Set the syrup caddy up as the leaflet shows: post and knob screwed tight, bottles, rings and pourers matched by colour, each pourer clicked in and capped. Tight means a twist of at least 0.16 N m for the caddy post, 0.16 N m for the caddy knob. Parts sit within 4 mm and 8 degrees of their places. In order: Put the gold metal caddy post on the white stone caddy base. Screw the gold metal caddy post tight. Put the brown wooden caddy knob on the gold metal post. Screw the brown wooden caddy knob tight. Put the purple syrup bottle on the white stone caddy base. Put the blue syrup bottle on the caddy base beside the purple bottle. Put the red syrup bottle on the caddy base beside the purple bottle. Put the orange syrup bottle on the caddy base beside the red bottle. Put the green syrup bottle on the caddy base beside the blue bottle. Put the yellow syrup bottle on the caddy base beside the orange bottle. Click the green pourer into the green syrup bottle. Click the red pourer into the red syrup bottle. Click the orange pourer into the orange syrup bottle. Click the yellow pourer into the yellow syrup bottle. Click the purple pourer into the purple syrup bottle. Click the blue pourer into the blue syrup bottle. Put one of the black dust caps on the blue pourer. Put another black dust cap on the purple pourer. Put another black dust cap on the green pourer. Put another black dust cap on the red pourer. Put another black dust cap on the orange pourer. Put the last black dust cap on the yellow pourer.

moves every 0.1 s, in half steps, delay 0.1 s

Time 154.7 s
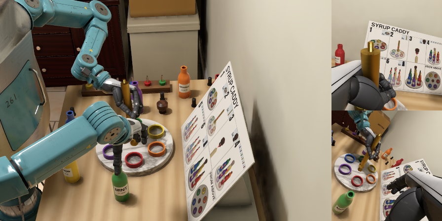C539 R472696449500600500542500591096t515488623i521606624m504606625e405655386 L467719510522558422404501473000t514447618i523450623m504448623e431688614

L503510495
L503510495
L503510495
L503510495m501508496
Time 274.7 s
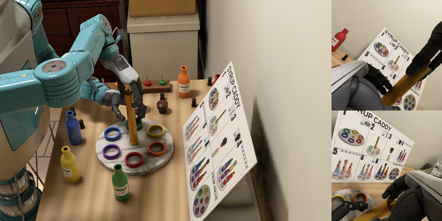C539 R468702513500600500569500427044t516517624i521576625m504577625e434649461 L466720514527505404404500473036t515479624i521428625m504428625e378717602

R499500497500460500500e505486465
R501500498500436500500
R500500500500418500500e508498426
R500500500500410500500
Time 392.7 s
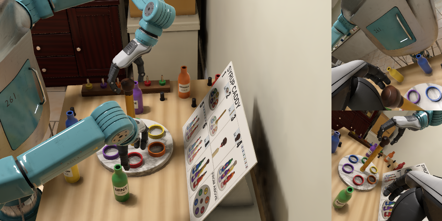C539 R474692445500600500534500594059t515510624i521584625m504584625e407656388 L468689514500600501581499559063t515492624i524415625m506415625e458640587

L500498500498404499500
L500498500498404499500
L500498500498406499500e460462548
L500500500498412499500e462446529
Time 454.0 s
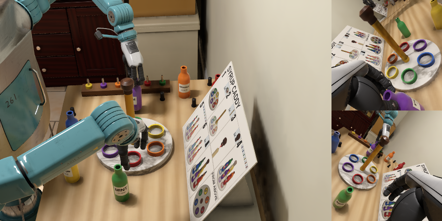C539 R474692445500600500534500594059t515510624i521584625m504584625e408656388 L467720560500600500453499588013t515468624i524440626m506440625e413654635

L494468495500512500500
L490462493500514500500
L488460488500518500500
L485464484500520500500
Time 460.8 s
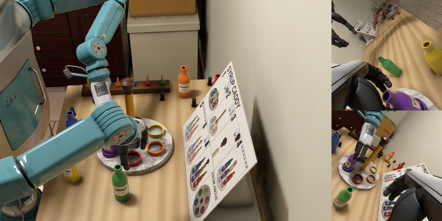C539 R474692445500600500534500594059t515510624i521584625m504584625e408656388 L449720504505600498466504594044t515483625i523424625m506424625e455651596

L502474501503504503500
L502466501502506505500t500501500i500499500m500499500
L497460501502508505500
L492462503504512506500m500499500
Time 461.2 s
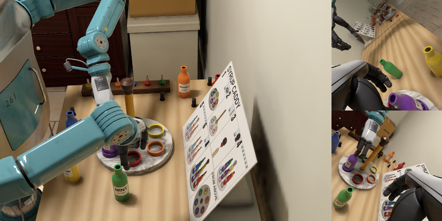C539 R474692445500600500534500594059t515510624i521584625m504584625e408656388 L449714504502600499469502595045t515483625i523423625m506423625e455647597

L481474507503520503500
L473488512501526503500i500499500
L466496511499530502500
L465498510500530500500t500501500m500499500
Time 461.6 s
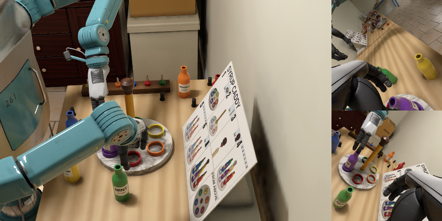C539 R474692445500600500534500594059t515510624i521584625m504584625e408656388 L444709506500600500484500599047t515484625i523422625m506422625e453641598

L465498513500530500500
L468498516500530500500e493484510
L470500517500530500500
L472502518500530500500
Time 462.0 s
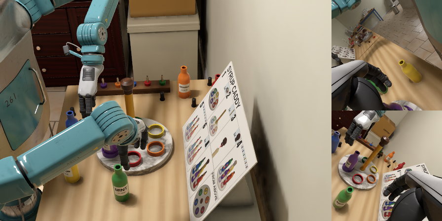C539 R474692445500600500534500594059t515510624i521584625m504584625e407656388 L436709510501600500509500600048t515485625i523422625m506421625e451638601

L474504519502530501500
L475502517500530500500
L475502517500532500500
L474504519502532501500t500501500i500499500
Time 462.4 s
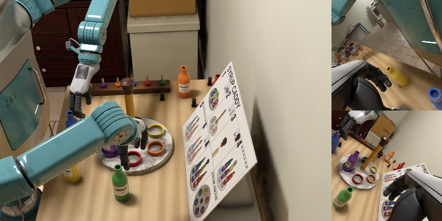C539 R474692445500600500534500594059t515510624i521584625m504584625e408656388 L431709514501600500531500595048t515485625i523422625m506421625e450638603

L475504517502530501500
L475502517500530500500
L474502519500530500500
L474502519500530500500m500499500
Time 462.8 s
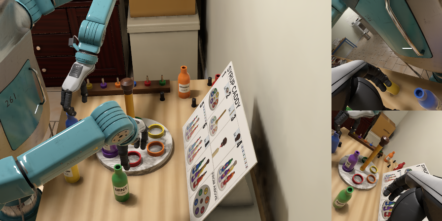C539 R474692445500600500534500594059t515510624i521584625m504584625e408656388 L426710517501600500549500587049t515485625i523421625m506421625e450640603

L474502519500530500500
L475504517502530501500e505504494
L477514516502528501500
L483522512500524500500
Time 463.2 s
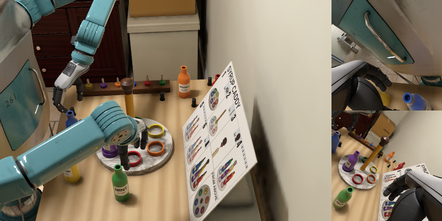C539 R474692445500600500534500594059t515510624i521584625m504584625e408656388 L421711521501600500567499574049t515485625i523421625m506421625e450642604

L489526510500520500500
L492528507500516500500
L496522505500512500500
L497512503
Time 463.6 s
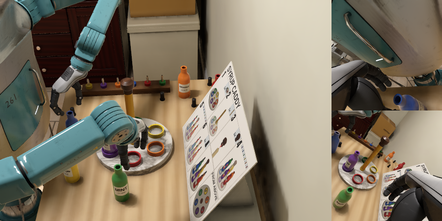C539 R474692445500600500534500594059t515510624i521584625m504584625e408656388 L419716523501600500577500564049t515485625i523421625m506421625e452645602

L498504504502502501500
L499502502
hold
hold
hold
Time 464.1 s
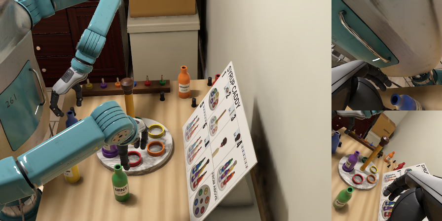C539 R474692445500600500534500594059t515510624i521584625m504584625e408656388 L419717523500600501578500562049t515485625i523421625m506421625e453646601

L498504499t500499500m500501500
L498510499t500498500i500502500m500502500
L496518498t500496500m500501500
L496522498t501491499i500504500m500504500e506506492
L499522497t500499500i500501500m500501500
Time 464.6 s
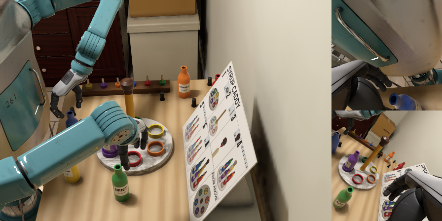C539 R474692445500600500534500594059t515510624i521584625m504584625e408656388 L418720523500600501578500563046t515483625i523423625m506422625e453648600

L501520498t500494499i500503500m500504500
L500516500t500502500i500501500m500501500
L498512499
hold
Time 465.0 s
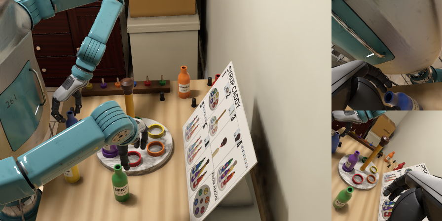C539 R474692445500600500534500594059t515510624i521584625m504584625e408656388 L418724523500600501578500563038t515478624i523425625m506425625e454649599

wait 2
Lm500501500
Lt500495500i500502500m500502500
Lt500498500
Lt500497500
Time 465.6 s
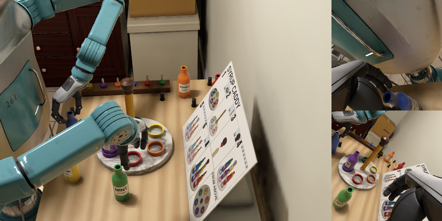C539 R474692445500600500534500594059t515510624i521584625m504584625e408656388 L418724523500600501578499563038t515479624i523426625m506426625e454650599

Lt500491498i500505499m500505499
Lt500499500i500501500m500501500
Lt500493499i500504499m500504499
Lt500504501i500499501m500499501
Lt500498501i500503501m500504501
Li500503501
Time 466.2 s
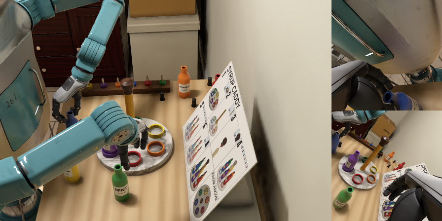C539 R474692445500600500534500594059t515510624i521584625m504584625e408656388 L418724523500600501578499563029t516474624i523430625m506430625e454650599

Lt500497500i500506500m500505500
Lt500495500i500507500m500506500
Li500506500m500505500
Lt500496500i500506500m500505500
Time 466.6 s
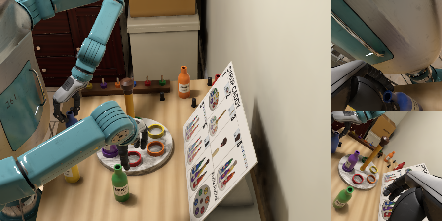C539 R474692445500600500534500594059t515510624i521584625m504584625e408656388 L418724523500600501578499563020t516471624i523436626m506436626e454650599

Lt499501500i500507500m500506500
Lt500497499i500503499m500502499
Lt501488497i499505498m500504498
Lt502479494i499506497m500505497
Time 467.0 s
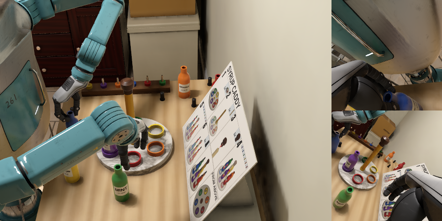C539 R474692445500600500534500594059t515510624i521584625m504584625e408656388 L418724523500600501578500563017t515472625i524441626m506439626e454650599

Lt502478493i498509497m500508497
Li498510496m499509496
Li498511496m499510495
hold
hold
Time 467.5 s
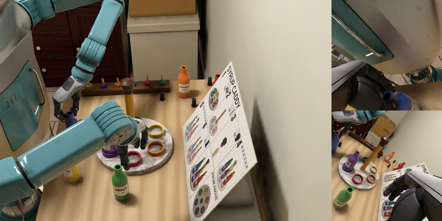C539 R474692445500600500534500594059t515510624i521584625m504584625e408656388 L418724523500600500578500563014t515468624i524441625m506439625e454650599

L502496501
L502492501
L503486499
L501478498
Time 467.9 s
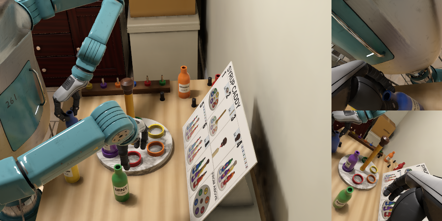C539 R474692445500600500534500594059t515510624i521584625m504584625e408656388 L418723523500600500578500563013t515468624i524441625m506439625e454649599

L503470499
L504462500
L506458501e492474507
L508458502
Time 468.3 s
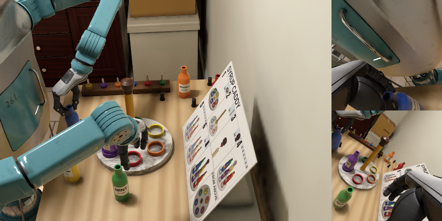C539 R474692445500600500534500594059t515510624i521584625m504584625e408656388 L419717523500600500578499563013t515468624i524441625m506439625e453647600

L522462501498498499500
L536466503497496501500
L551478504497492501500
L560492504497490501500
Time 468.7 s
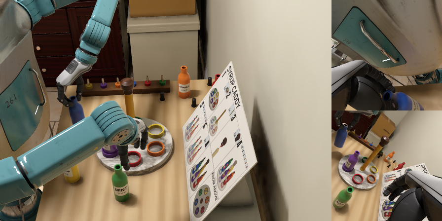C539 R474692445500600500534500594059t515510624i521584625m504584625e408656388 L426709523500600499576501565013t515468624i524441625m506439625e450643605

L564500505496490500500e489506515
L565500508496490500500
L561500506496490498500t504480493m500510496
L555502505498492499500
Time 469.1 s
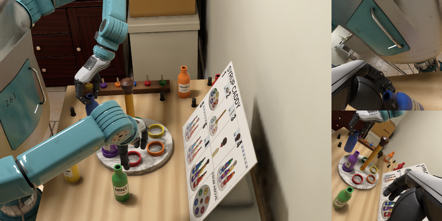C539 R474692445500600500534500594059t515510624i521584625m504584625e407656388 L438709524500600496572503570013t515468624i524441625m506439625e448644608

L548506505498492499500
L538510504498494499500
L526514501
L516516499
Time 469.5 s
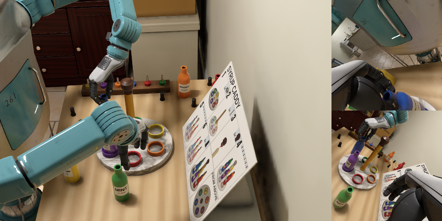C539 R474692445500600500534500594059t515510624i521584625m504584625e407656388 L448711525500600494568504573013t516468624i524440626m506439625e448647608

L507514499
L504510500
hold
hold
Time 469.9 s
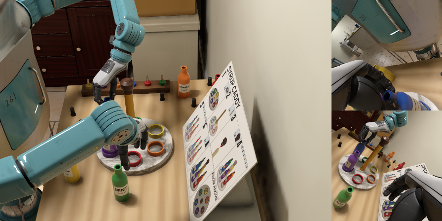C539 R474692445500600500534500594059t515510624i521584625m504584625e407656388 L449713525500600495568504573013t516468624i524440626m506439625e448648608

hold
L500502500
L500504500
L500508500
L502510501
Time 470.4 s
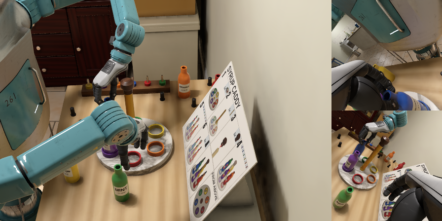C539 R474692445500600500534500594059t515510624i521584625m504584625e407656388 L449714525501600495568504573013t516468624i524440626m506439625e448649608

L500512500497500501500e501500498
L500512500
L500512500500500500500
L502514501
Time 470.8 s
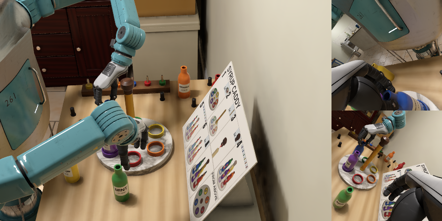C539 R474692445500600500534500594059t515510624i521584625m504584625e407656388 L449716525500600493568505573013t516468624i524440626m506439625e449649608

L502514501
L500512500
L497510501
L499508502
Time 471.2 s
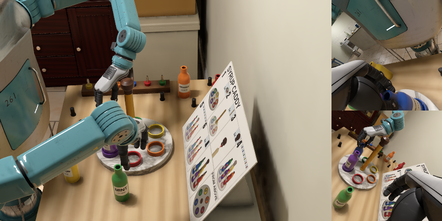C539 R474692445500600500534500594059t515510624i521584625m504584625e407656388 L449719525500600494568504573013t516468624i524440626m506439625e449650607

L500504500
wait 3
Lt502490497i499506498m500505498
Lt499500500i500501500m500501500
Lt500501500i500499500m500499500
Lt500501500i500498500m500498500
Lt500501500i500497500m500497500
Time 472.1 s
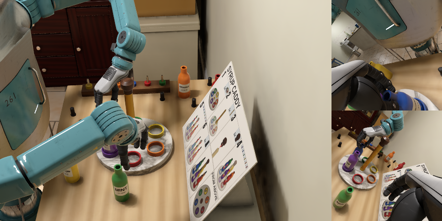C539 R474692445500600500534500594059t515510624i521584625m504584625e407656388 L449720525500600494568504573016t516470624i525440626m506439625e449651607

Lt500502500i500497500m500497500
Lt500509500i499490500m500491500
Lt500514500i499486500m500487500
Lt500510500
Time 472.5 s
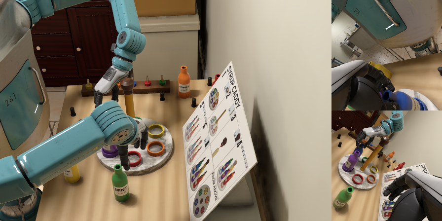C539 R474692445500600500534500594059t515510624i521584625m504584625e407656388 L449720525500600494568504573024t515473624i524435626m506434625e449651607

Li500494500m500494500
hold
hold
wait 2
L500494500
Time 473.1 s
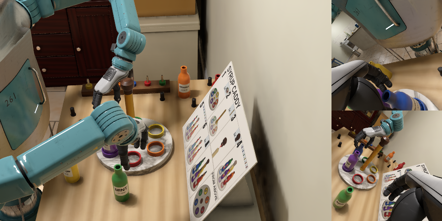C539 R474692445500600500534500594059t515510624i521584625m504584625e407656388 L449720525500600494568504573045t515483624i524424626m506423625e449651607

L500486500503500499500
L500474500504500500500
L500464500506498501500t500501500i500499500m500499500
L503458503508496502500
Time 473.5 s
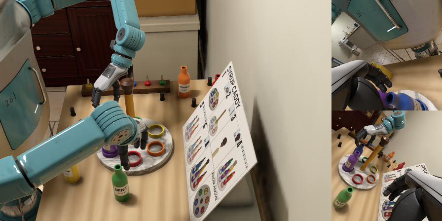C539 R474692445500600500534500594059t515510624i521584625m504584625e407656388 L449716525500600496568503573045t515483624i524424626m506423625e449649607

L505456509508492502500
L507466519504482500500
L511478529500474500500e470486537
L514484537500468500500
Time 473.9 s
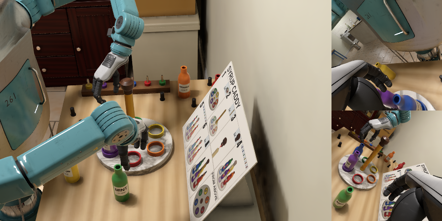C539 R474692445500600500534500594059t515510624i521584625m504584625e407656388 L450708528500600500561500579046t515484624i524423626m506423625e447645609

L516482541500466500500i500499500m500499500
L516480541500464500500
L515480540500464500500
L522484539502466501500
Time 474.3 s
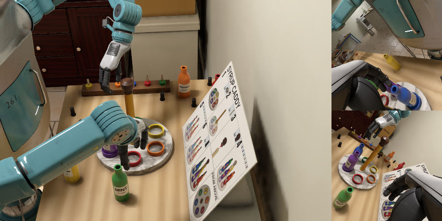C539 R474692445500600500534500594059t515510624i521584625m504584625e408657388 L453704536500600500539500592047t515484624i524422626m506422625e438645619

L532488537502466501500t500501500
L547492533500464500500
L558494531500464500500e482498511
L564496529500466500500
